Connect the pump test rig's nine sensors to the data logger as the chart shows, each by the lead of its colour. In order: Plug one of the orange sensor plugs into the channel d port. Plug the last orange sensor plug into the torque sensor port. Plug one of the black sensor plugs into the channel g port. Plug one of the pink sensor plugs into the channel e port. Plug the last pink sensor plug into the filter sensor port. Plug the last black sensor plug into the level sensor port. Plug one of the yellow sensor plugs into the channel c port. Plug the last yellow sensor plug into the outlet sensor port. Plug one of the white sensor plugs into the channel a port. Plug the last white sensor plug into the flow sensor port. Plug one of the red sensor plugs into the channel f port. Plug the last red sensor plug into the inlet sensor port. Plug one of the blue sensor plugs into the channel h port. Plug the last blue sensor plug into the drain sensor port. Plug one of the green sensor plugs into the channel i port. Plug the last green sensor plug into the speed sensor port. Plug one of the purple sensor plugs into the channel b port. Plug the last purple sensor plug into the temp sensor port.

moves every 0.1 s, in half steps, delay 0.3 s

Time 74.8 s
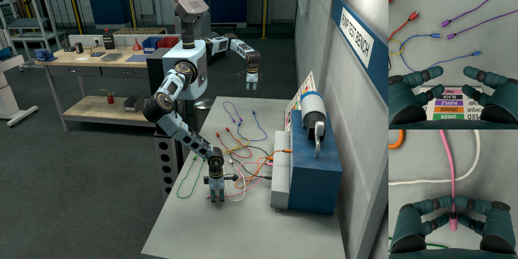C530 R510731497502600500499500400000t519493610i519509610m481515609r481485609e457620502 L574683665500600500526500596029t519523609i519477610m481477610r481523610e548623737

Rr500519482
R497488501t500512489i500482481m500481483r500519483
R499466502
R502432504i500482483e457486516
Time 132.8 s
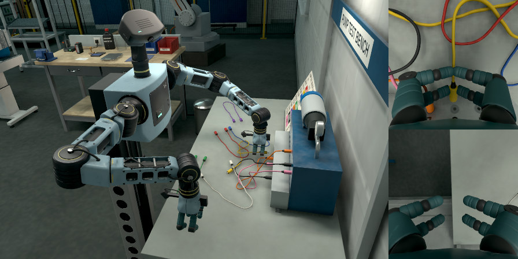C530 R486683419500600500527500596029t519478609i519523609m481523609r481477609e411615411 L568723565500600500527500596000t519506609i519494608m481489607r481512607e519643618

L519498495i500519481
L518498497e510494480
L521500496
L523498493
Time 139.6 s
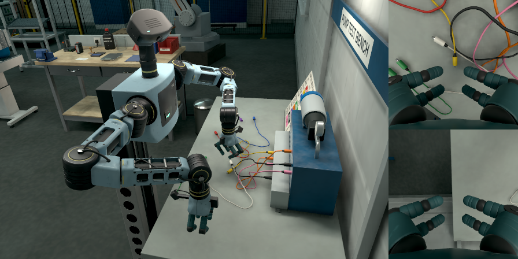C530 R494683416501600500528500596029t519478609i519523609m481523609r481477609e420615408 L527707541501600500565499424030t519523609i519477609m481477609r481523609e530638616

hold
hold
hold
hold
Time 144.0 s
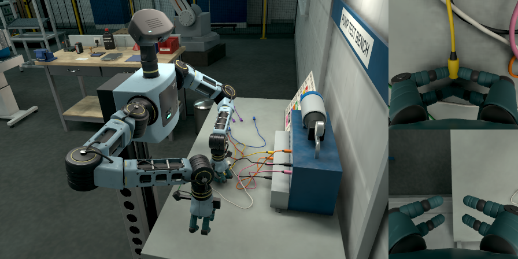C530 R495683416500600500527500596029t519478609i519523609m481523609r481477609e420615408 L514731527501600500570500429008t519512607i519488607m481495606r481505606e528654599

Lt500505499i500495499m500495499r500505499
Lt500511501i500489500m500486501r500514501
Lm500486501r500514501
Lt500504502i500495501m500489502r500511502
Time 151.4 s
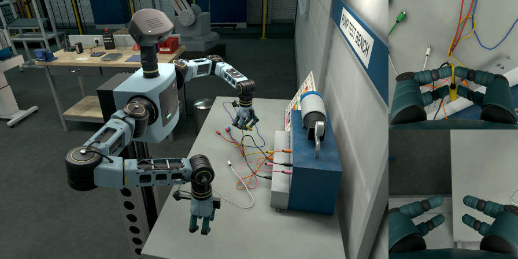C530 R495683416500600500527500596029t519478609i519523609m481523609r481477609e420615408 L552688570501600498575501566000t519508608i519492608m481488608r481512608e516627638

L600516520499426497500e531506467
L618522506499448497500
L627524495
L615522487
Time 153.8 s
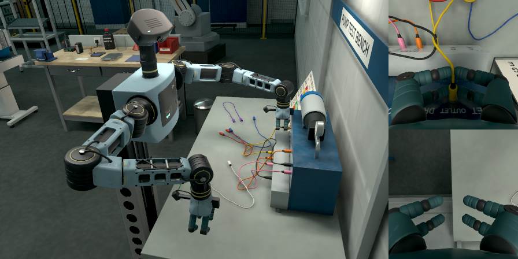C530 R494683416500600500527500596029t519478609i519523609m481523609r481477609e420615408 L595694571503600499528500596000t519508608i519492608m481488608r481512607e532631615

L507500500
L499500502
L498500503
hold
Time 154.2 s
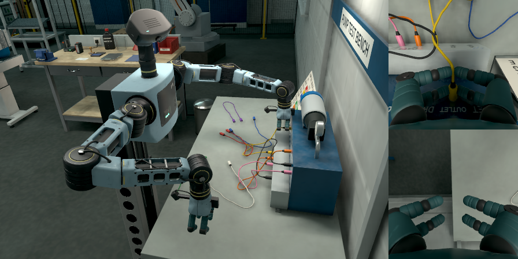C530 R494683416501600500527500596029t519478609i519523609m481523609r481477609e420615408 L596694571504600499528500596000t519508608i519492608m481488608r481512608e533632614

hold
hold
L499498502500500500500
hold
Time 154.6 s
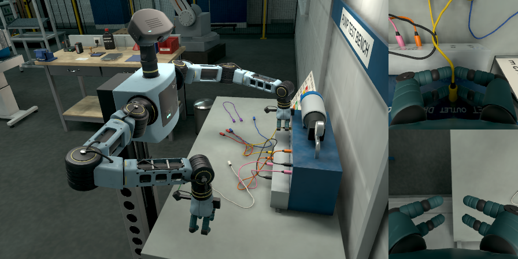C530 R495683416500600500528500596029t519478609i519523609m481523609r481477609e420615408 L596694571503600499528500596000t519508608i519492608m481488608r481512608e532632615

hold
hold
L499498502500500500500
hold
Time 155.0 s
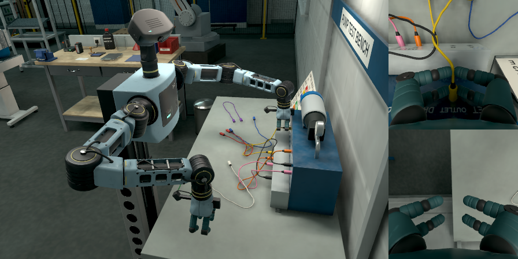C530 R495683416500600500527500596029t519478609i519523609m481523609r481477609e420615408 L596694571504600499528500596000t519508608i519492608m481488608r481512608e532632616

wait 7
Lt500488489i500518483m500517485r500483485
Lt500497495i500508492m500508493r500492493
Lt500509500i500493499m500496500r500505500
Lt500514501i500486501m500490501r500510501
Lt500516502i500483502m500489502r500511502
Lt500509501i500487501m500490501
Li500495501m500496501r500504501
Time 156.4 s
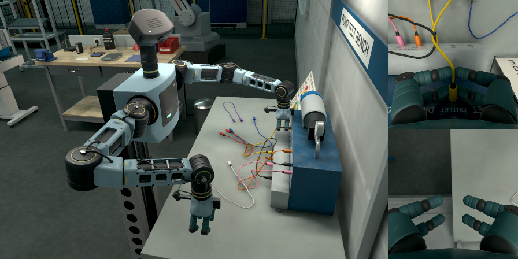C530 R495683416500600500527500596029t519478609i519523609m481523609r481477609e420615408 L596694571504600499528500596005t519511607i519490607m481486608r481514607e532631616

Lr500501500
L491488504t500499500i500501500m500501500
L480462507499500502500i500501500
L451446515499496502500
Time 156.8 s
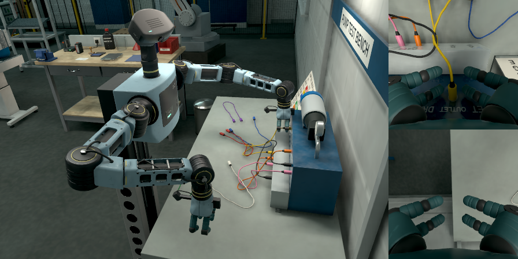C530 R495683416500600500527500596029t519478609i519523609m481523609r481477609e420615408 L596694571504600499528500596031t519523609i519476609m481476609r481523609e532631616

L410446525501488503500i500501500
L378460529501470503500
L366478525501448503500
L373496513500428504500
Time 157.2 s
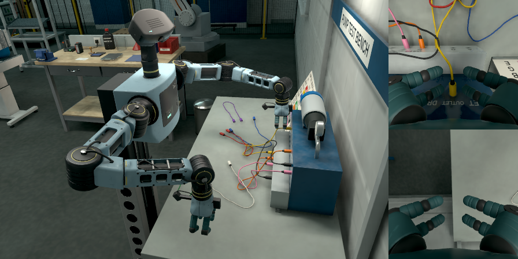C530 R495683416500600500527500596029t519478609i519523609m481523609r481477609e420615408 L590687572504600499526500597029t519522609i519477609m481477609r481523609e529629622

L388508496500416504500
L401516482500412504500
L411522470500412504500e489504510
L418526465500412504500e497508501
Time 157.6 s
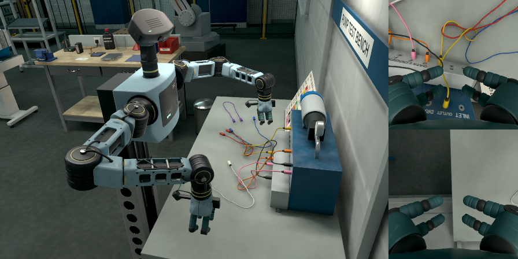C530 R495683416500600500527500596029t519478609i519523609m481523609r481477609e420615408 L570685575503600500492500600029t519522609i519477609m481477609r481523609e520628634

L424530459497412505500e504510493
L431530456498410503500e507518488
L436532455498412503500
L440534452498412503500
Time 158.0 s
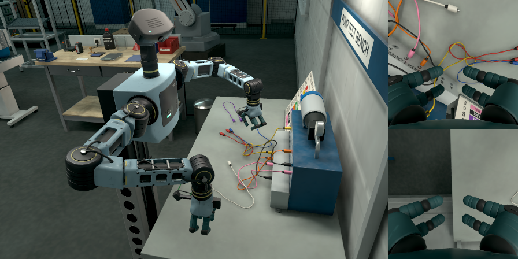C530 R495683416500600500527500596029t519478609i519523609m481523609r481477609e420615408 L558688570502600502450499587029t519522609i519477609m481477609r481523609e519629636

L440536452496412502500
L438538451497412501500
L437544453497412501500
L435556454497414501500
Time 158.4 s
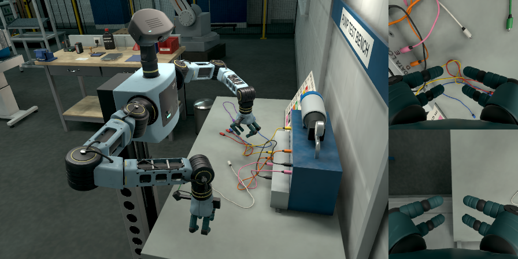C530 R495683416500600500527500596029t519478609i519523609m481523609r481477609e420615408 L546695561499600501411499546029t519522609i519477609m481477609r481523609e520634632

L435574456497418501500
L443586463498432499500
L459590475498458499500
L475574487e496530484
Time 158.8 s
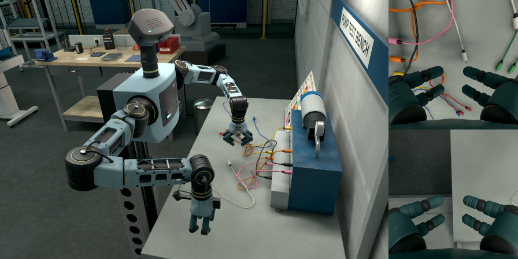C530 R495683416500600500527500596029t519478609i519523609m481523609r481477609e420615408 L536704553499600500400499499029t519522609i519477609m481477609r481523609e521641628

L487546495
hold
L496506502
hold
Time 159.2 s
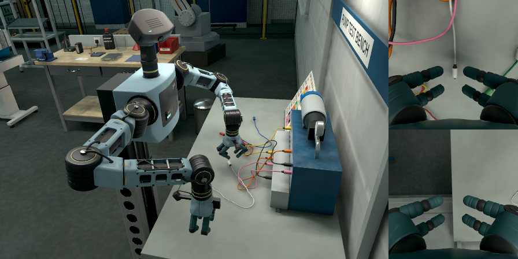C530 R495683416500600500527500596029t519478609i519523609m481523609r481477609e420615408 L531716549500600500402499480029t519522609i519477609m481477609r481523609e521647624

hold
hold
hold
L497526501t500499500i500502499m500502499r500498499
L496552500t500494497i500510495m500510495r500490495
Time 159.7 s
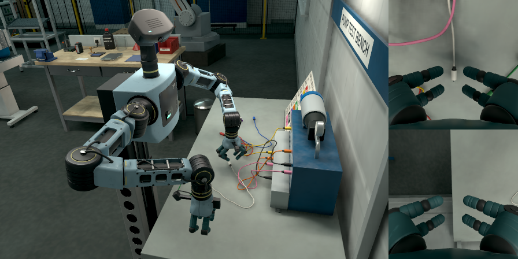C530 R495683416500600500527500596029t519478609i519523609m481523609r481477609e420615408 L531717549500600499402500481029t519522609i519477609m481477609r481523609e520647624

L495570501t500498499i500504498m500504498r500496498
L496570502t500492496i500511494m500511494r500489494
L498554503t500499500i500502500m500502500r500498500
L499538502t500494498i500508497m500508497r500492497
Lt500503502i500494504m500495504r500505504
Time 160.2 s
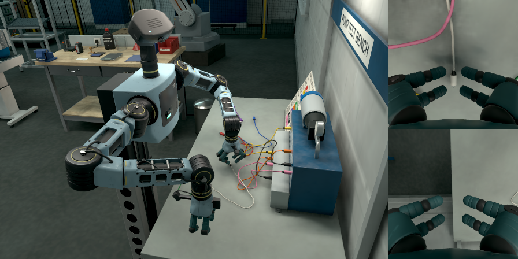C530 R495683416500600500527500596029t519478609i519523609m481523609r481477609e420615408 L530725549499600499402499481019t519519607i519483606m481483606r481517606e519651622

L497508501i500494504r500506504
Lm500492505r500508505
hold
Lt500501501m500498502
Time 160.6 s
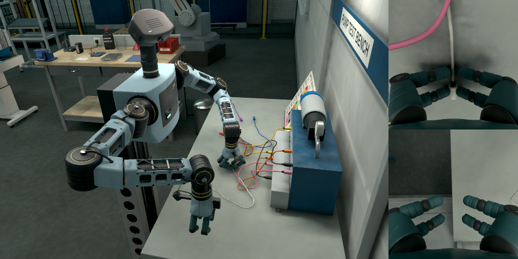C530 R495683416500600500527500596029t519478609i519523609m481523609r481477609e420615408 L531731549500600499402499481014t519516607i519486606m481486606r481514606e519653621

Li500498501m500498502
Lt500495501i500504501m500504501r500496501
hold
Lt500495500i500505500m500505500r500495500
Lt500495500i500505500m500505500r500495500
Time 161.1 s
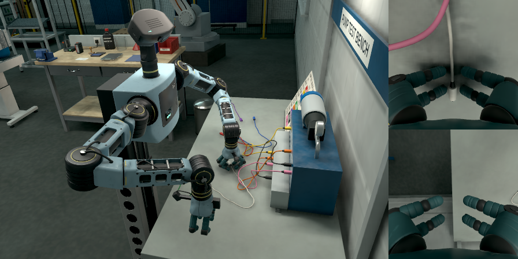C530 R495683416500600500527500596029t519478609i519523609m481523609r481477609e420615408 L530731549500600499402500481020t519518609i519482609m481482609r481519609e519653621

Lt500495500i500505500m500505500r500495500
Lt500495500i500505500m500499500r500501500
Lt500495500i500505500r500501500
Lt500495500i500505500
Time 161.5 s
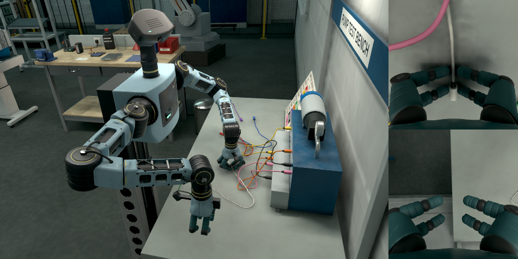C530 R495683416500600500527500596029t519478609i519523609m481523609r481477609e420615408 L530731549500600499402500481007t519511609i519488609m481487609r481514609e519653621

Lt500495500i500505500
Lt500495500i500505500
Lt500497497i500505496m500505497r500495497
Lt500491492i500514489m500514491r500486491
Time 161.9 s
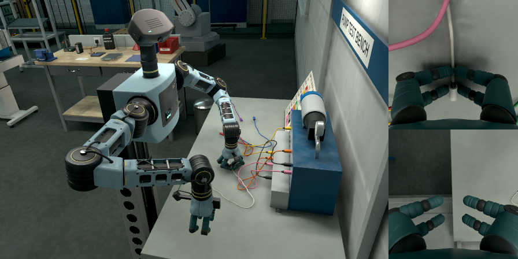C530 R495683416500600500527500596029t519478609i519523609m481523609r481477609e420615408 L530731549500600499402500481000t519507610i519491610m481485609r481515609e519653621

Lt500487486i500520480m500520483r500480483
Lt500486486i500521479m500520483r500480482
L500488504t500487488i500519481
L500466504i500518482
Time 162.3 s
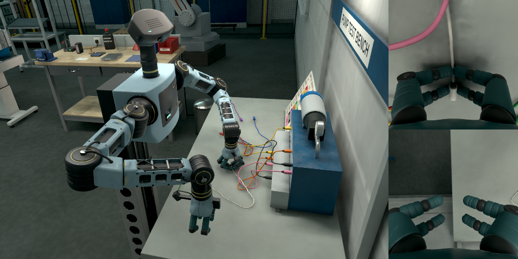C530 R495683416500600500527500596029t519478609i519523609m481523609r481477609e420615408 L530731549500600499402500481000t519505608i519494608m481488607r481512608e519653621

L503430514
L507392527
L512372542e501434552
L512374549
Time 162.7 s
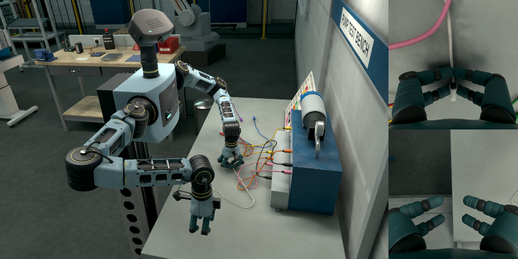C530 R495683416500600500527500596029t519478609i519523609m481523609r481477609e420615408 L530727549500600499402500481000t519505607i519495607m481489607r481512608e519651623

L512402542
L507440527
hold
hold
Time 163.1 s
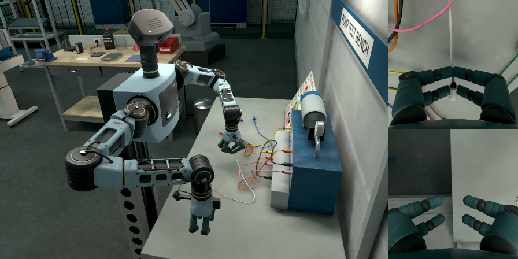C530 R495683416500600500527500596029t519478609i519523609m481523609r481477609e420615408 L532707556500600498402500481000t519505607i519495607m481489607r481512608e518641631

hold
hold
L506488513500514500500
L512476526500530500500
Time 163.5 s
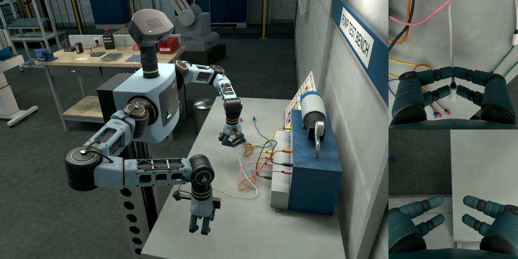C530 R495683416500600500527500596029t519478609i519523609m481523609r481477609e420615408 L533704558500600499402500481000t519505607i519495607m481489607r481512608e518639633

L523464539500550500500
L525458548500566500500
L529460553500576500500
L528464554500582500500
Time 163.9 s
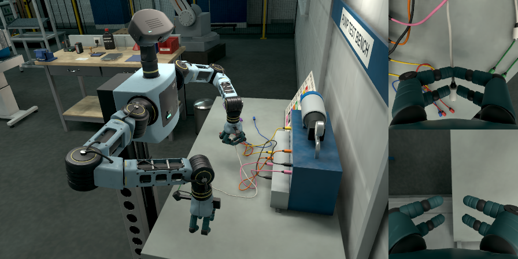C530 R495683416500600500527500596029t519478609i519523609m481523609r481477609e420615408 L534702560500600499400499490000t519505607i519495607m481489607r481512608e517638634

L530470555501584498500
L530478555501584498500
L532486556501584498500
L533496557500584500500
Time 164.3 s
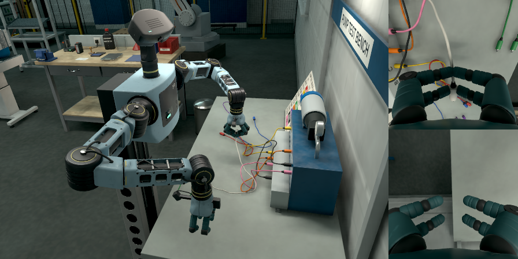C530 R495683416500600500527500596029t519478609i519523609m481523609r481477609e420615408 L540695569499600499407500538000t519505607i519495607m481489607r481512608e512631641

L533506557500584500500
L534518556501584498500
L534530553501584498500
L534538548501584498500
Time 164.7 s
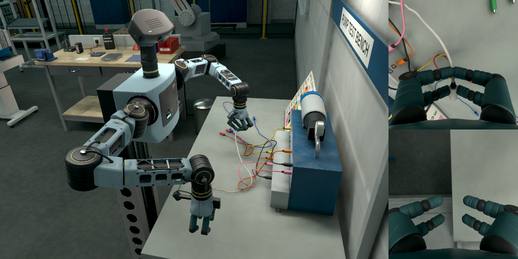C530 R495683416500600500527500596029t519478609i519523609m481523609r481477609e420615408 L545694578499600499435500576000t519505607i519495607m481489607r481512608e508627645

L536546545501584498500
L541552541501584498500
L551560535501584498500e518512485
L562568528501580498500
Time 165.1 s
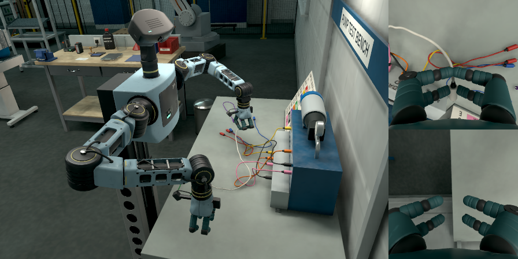C530 R495683416500600500527500596029t519478609i519523609m481523609r481477609e420615408 L551700586499600500477500597000t519505607i519495607m481489607r481512608e506627646

L581580513501558498500
L593588500
L587582491501512498500
L570564488
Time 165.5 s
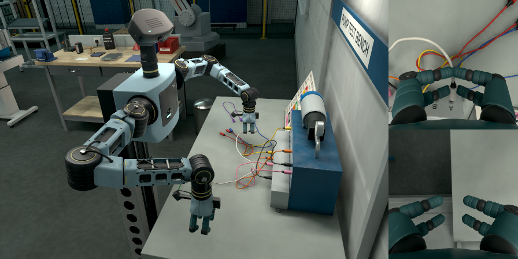C530 R495683416500600500527500596029t519478609i519523609m481523609r481477609e420615408 L561710592499600500521500598000t519505607i519495607m481489607r481512608e510630642

L541538490
L520516493500500496500
hold
L500500500
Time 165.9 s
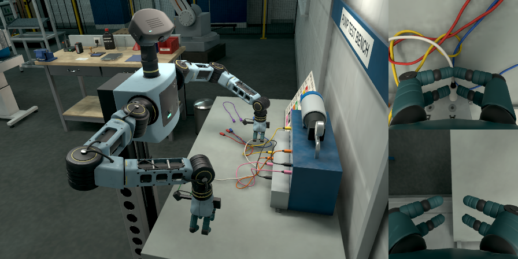C530 R495683416500600500527500596029t519478609i519523609m481523609r481477609e420615408 L573722590498600500527500596000t519505607i519495607m481489607r481512608e517636635

hold
hold
hold
hold
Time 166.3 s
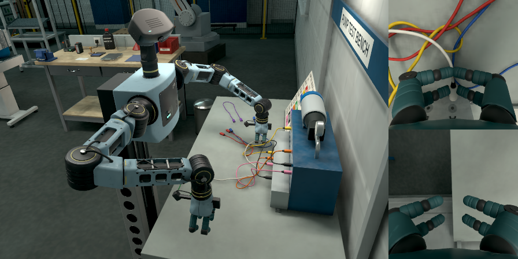C530 R495683416500600500527500596029t519478609i519523609m481523609r481477609e420614408 L574723590500600500527500596000t519504607i519495607m481489607r481512608e518638633

hold
L509498496
L521496492498502499500
L528496489
L527498490
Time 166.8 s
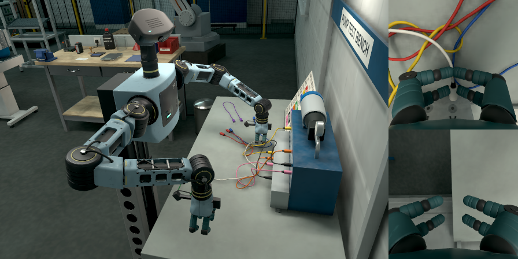C530 R495683416500600500527500596029t519478609i519523609m481523609r481477609e420615408 L575723590500600500526500596000t519504607i519495607m481489607r481512608e518638632

L522498495500500500500
L519498495
L519498495
L522500495
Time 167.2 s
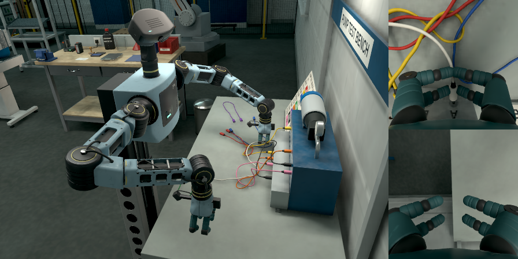C530 R495683416500600500527500596029t519478609i519523609m481523609r481477609e420615408 L579723588500600500527500596000t519504607i519495607m481489607r481512608e521639629

L526500492
L528500491
L526500492
L516500496
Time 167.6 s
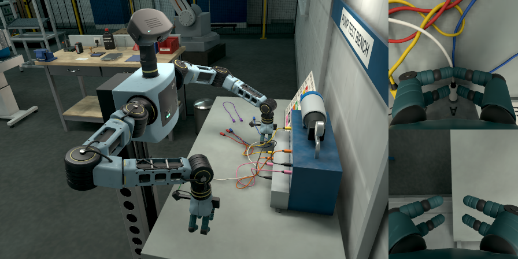C530 R494683416500600500527500596029t519478609i519523609m481523609r481477609e420615408 L581723588500600500527500596000t519504607i519495607m481489607r481512608e522640627

L507500500
L499500502
L497500501
hold
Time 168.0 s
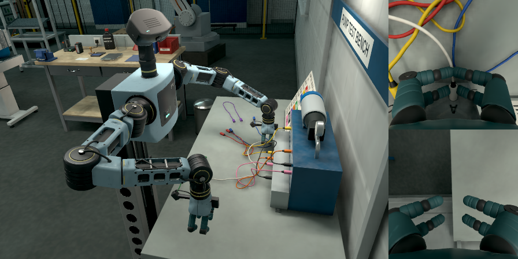C530 R494683416500600500527500596029t519478609i519523609m481523609r481477609e420615408 L582723587501600500527500596000t519504607i519495607m481489607r481512608e523640626

L500498500
hold
hold
L499500502500500500500
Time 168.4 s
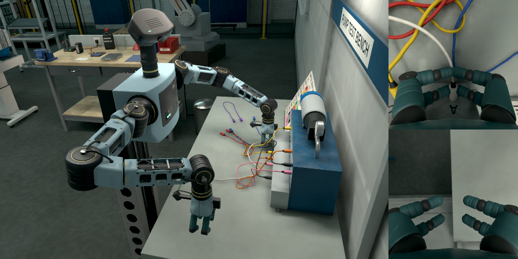C530 R495683416500600500528500596029t519478609i519523609m481523609r481477609e420615408 L582723588501600500527500596000t519504607i519495607m481489607r481512608e522640627

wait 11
Lt500488490m500518484r500481483
Lt500494493i500512488m500513489r500486488
Lt500506499i500497497m500501497r500498496
Lt500515502i500485501m500491502r500509501
Lt500514502i500482502m500489502r500511501
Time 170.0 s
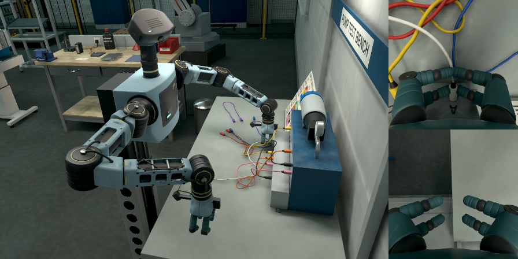C530 R495683416500600500527500596029t519478609i519523609m481523609r481477609e420615408 L582723588501600500527500596000t519505607i519495607m481489607r481512608e522640627

Lt500515503i500482503m500488503r500511503
Lt500507501i500490502m500493502r500506502
Li500497501m500498501r500502501
L497496501i500501500
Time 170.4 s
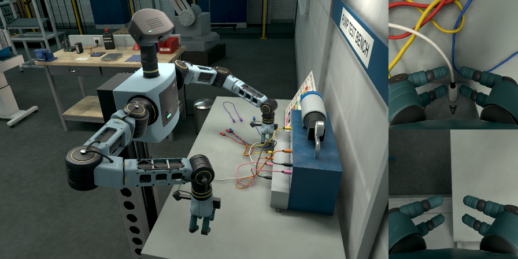C530 R495683416500600500527500596029t519478609i519523609m481523609r481477609e420615408 L582723588500600500527500596020t519518609i519482608m481481608r481520608e522640627

L489472503r500499500
L477444507
L444418515500492500500
L411406524499480502500
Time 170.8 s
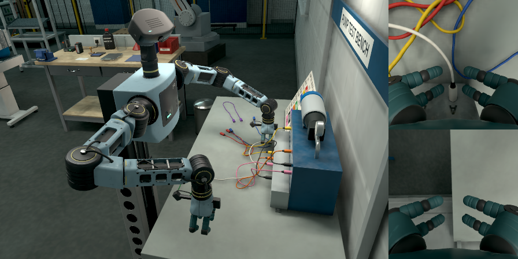C530 R495683416500600500527500596029t519478609i519523609m481523609r481477609e420614408 L582722588500600500527500596030t519523609i519477609m481477609r481523609e522639628

L392402524499458502500
L394404520501438503500
L419402510500422504500
L447400499500414504500
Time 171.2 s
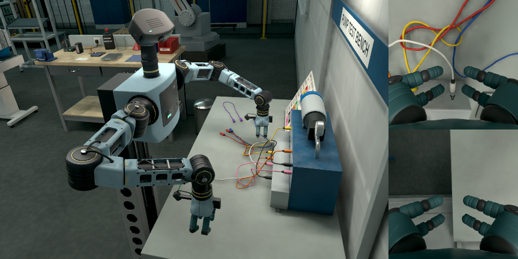C530 R495683416500600500527500596029t519478609i519523609m481523609r481477609e420614408 L570708590501600500518500598030t519523609i519477609m481477609r481522609e514632639

L466406475500412504500
L469420451500412504500
L465442430499412502500
L461462418499412502500
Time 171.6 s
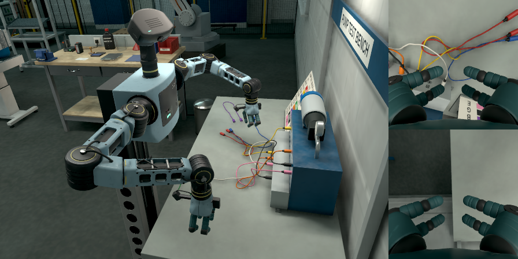C530 R495683416500600500527500596029t519478609i519523609m481523609r481477609e420615408 L560692590501600500473500596030t519523609i519477609m481477609r481522609e507625645

L461480414499412502500e542514465
L461490414499412502500e545516460
L463498415499412502500
L462500416499412502500
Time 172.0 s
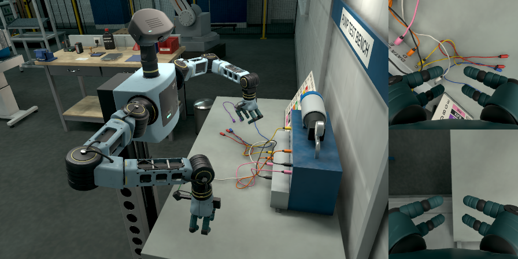C530 R495683416500600500527500596029t519478609i519523609m481523609r481477609e420615408 L554684578500600500430500571030t519523609i519477609m481477609r481522609e512627642

L463502417499412502500
L462502419500412500500
L462504419498412499500
L461504421498412499500
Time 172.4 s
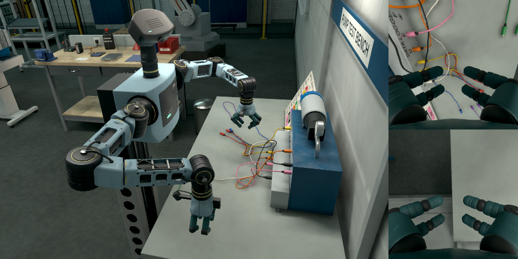C530 R495683416500600500527500596029t519478609i519523609m481523609r481477609e420615408 L549684564499600500404499529030t519523609i519477609m481477609r481522609e519630634

L460504420498412499500
L460506420498412499500
L456516418497412501500e528530426
L455532419497412501500
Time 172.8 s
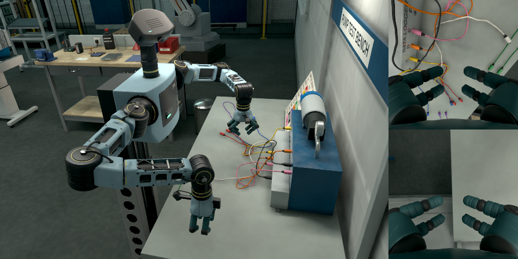C530 R495683416500600500527500596029t519478609i519523609m481523609r481477609e420615408 L543685550500600500402500479030t519523609i519477609m481477609r481522609e526635625

L463564433498416499500
L473596456498422499500
L485608479498446499500
L491600495498470499500
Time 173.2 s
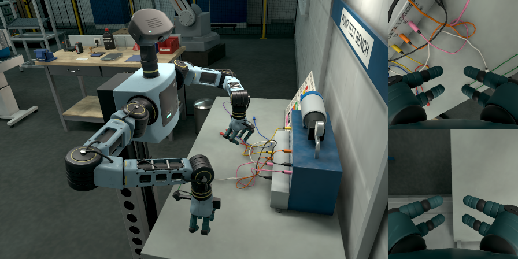C530 R495683416500600500527500596029t519478609i519523609m481523609r481477609e420614408 L537690537500600500424500435030t519523609i519477609m481477609r481522609e530641613

L496568502
hold
hold
hold
